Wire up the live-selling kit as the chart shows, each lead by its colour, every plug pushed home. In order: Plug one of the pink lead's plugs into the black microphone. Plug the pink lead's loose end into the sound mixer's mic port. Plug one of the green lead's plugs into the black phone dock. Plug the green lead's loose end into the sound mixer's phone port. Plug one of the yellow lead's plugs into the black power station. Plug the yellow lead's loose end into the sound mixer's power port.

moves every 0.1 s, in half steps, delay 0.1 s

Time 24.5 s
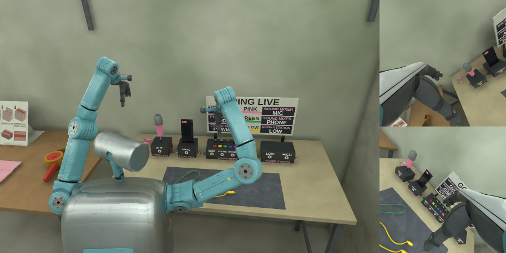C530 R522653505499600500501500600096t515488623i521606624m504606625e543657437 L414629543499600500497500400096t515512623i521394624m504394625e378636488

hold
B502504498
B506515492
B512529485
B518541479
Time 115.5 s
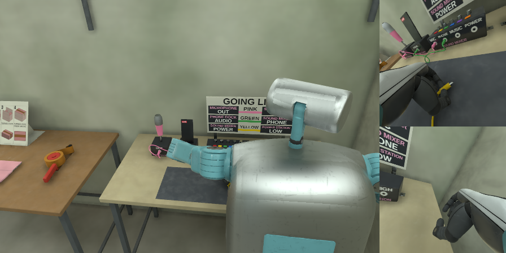C530 R652712502489594533569483570011t517529606i517566608m506543574e679694410 L538740506513599511556501417000t518464606i519444608m507456568e477666483

L509456512497488490500
L523454530493472477500m500500497
L538456549486450462500e507486510
L548466562478438450500e514492511
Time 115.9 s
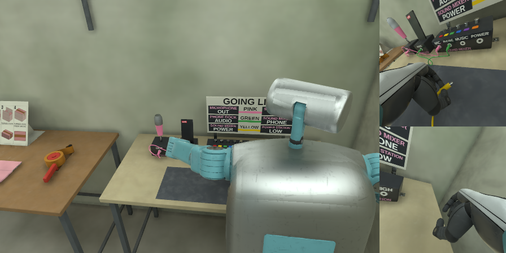C530 R652712501489594533569483570011t517529606i517566608m506543574e679694410 L541731511523597510567491426000t518464606i519444608m507456565e476663484

L553478566471434445500m500499498e515502507
L547492564464438448500e518510506
L545502560461442452500e525514507
L541510552468456463500e531514509
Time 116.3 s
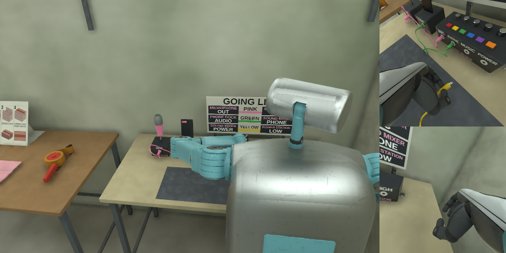C530 R652712501489594533569483570011t517529606i517566608m506543574e678694410 L552727525554584507581451469000t518464606i519444608m507456563e480663486

L535516540483478482500
L523518525
L515514517
L506510509
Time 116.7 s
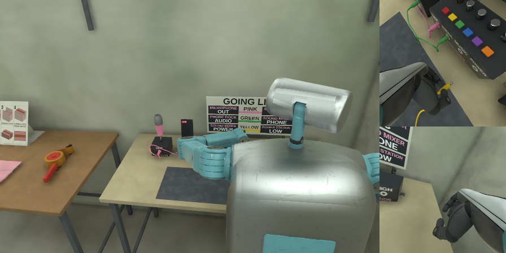C530 R652712502489594533569483570011t517529606i517566608m506543574e678694410 L558730532562578506578439487000t518464606i519444608m507455563e487666488

L502504504501500498500
hold
hold
hold
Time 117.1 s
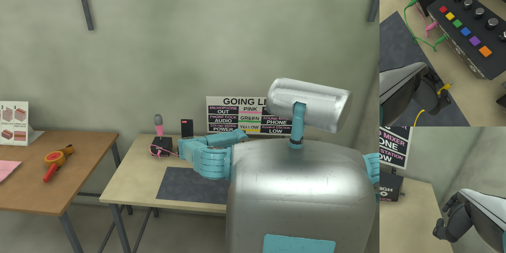C530 R652712502489594533569483570011t517529606i517566608m506543574e678694410 L559731533563577507578438487000t518464606i519444608m507455563e488666488

hold
L504504521503502500500
L507506543506504499500
L510506553507504500500
L508506549507504500500
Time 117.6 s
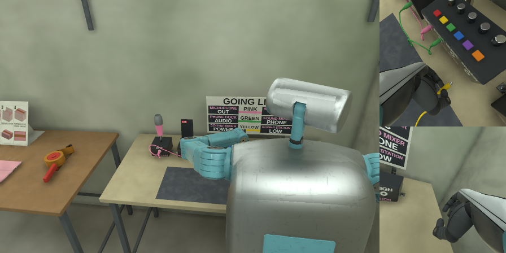C530 R652712501489594533569483570011t517529606i517566608m506543574e678694410 L560731539563577507577438484000t518464606i519444608m507455563e490667488

L505504539
L502502527
L502500517501500498500
L501500511
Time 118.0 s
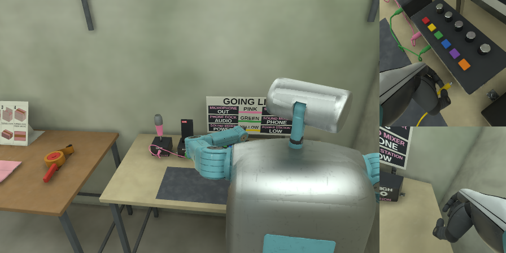C530 R652712502489594533569483570011t517529606i517566608m506543574e678694410 L561732546563577508577439481000t518464606i519444608m507455563e496667490

L501498511
L501498511
L501500511
L501500511
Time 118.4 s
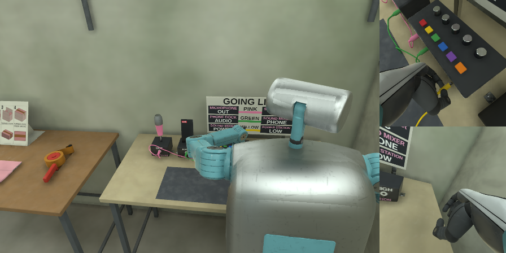C530 R652712502489594533569483570011t517529606i517566608m506543574e678694410 L561732548564577508577438481000t518464606i519444608m507455563e497666490

L501498508
hold
hold
hold
L502498507
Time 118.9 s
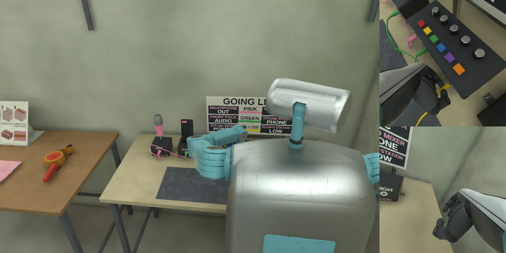C530 R652712501489594533569483570011t517529606i517566608m506543574e678694410 L561732549564577508577439481000t517464606i519444608m507455563e498666490

L503498512
L503496515
L503496515
L505496516
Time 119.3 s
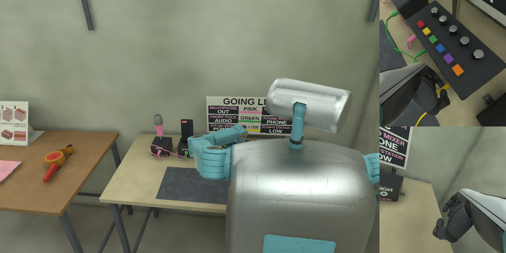C530 R652711501489594533569483570011t517529606i517566608m506543574e678694410 L561732550563577508577439481000t516464606i519444608m507455563e499666491

L505498516
L504496518
L504496518
L504496518
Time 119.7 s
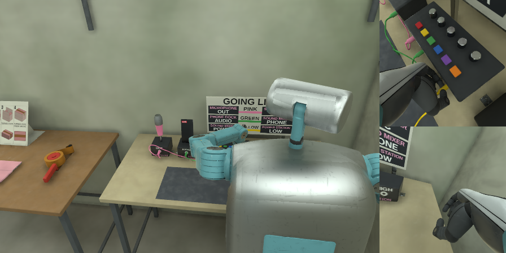C530 R652711501489594533569483570011t517529606i517566608m506543574e678694410 L562732551563577508577439482000t515464605i518444608m507455563e501666491

hold
hold
hold
L503496512t503493497i502508496
L503496510t499500500i500501500
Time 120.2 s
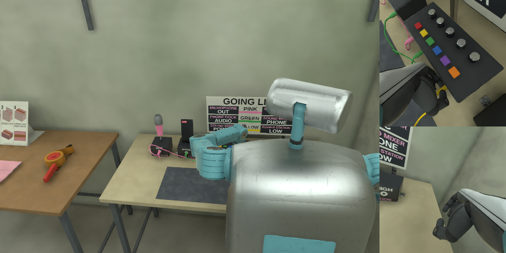C530 R652711501489594533569483570011t517529606i517566608m506543574e678694410 L562732552563577508577439482000t514464605i518444608m507455563e501666491

L501496506t500501500i500499500
L500496497t500502500i499499500
L489486489t501502500i500498499
L476472482t500503500i500498499e460482500
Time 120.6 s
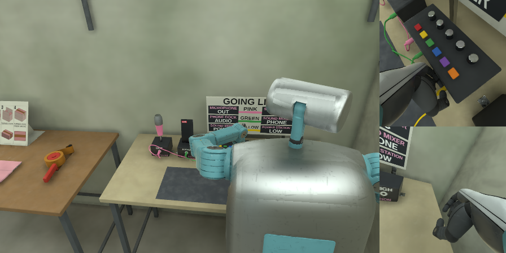C530 R652712502489594533569483570011t517529606i517566608m506543574e679694410 L562731552564577509577438481002t514465606i518441609m507455563e500666491

L469462474506508502500t501506501i499493499m500501504
L468462466515518507500t502505501m500502507
L477468455524530511500m500502507
L484472448532538517500t502501500m500500506
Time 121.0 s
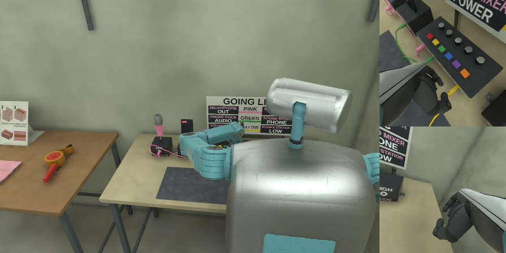C530 R652712502489594533569483570011t517529606i517566608m506543574e679694410 L556724546562578509576443470010t515471606i518435608m507457568e490662490

L488474443536542522500m499499505
L488474440533542526500t501500500
L489474441533542530500
L489474441530540533500m500500501e481482495
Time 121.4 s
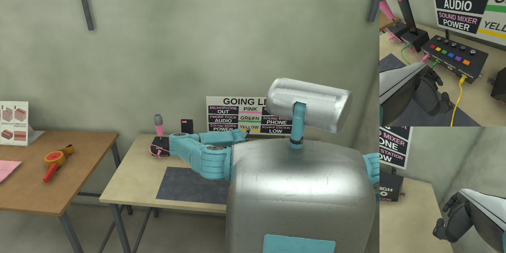C530 R652712501489594533569483570011t517529606i517566608m506543574e679694410 L553718534552585513570467436011t517472606i517434608m506457573e479660486

L492474441529538537500e490480503
L494474442528536539500
L493478447525532537500
L494480455520524533500
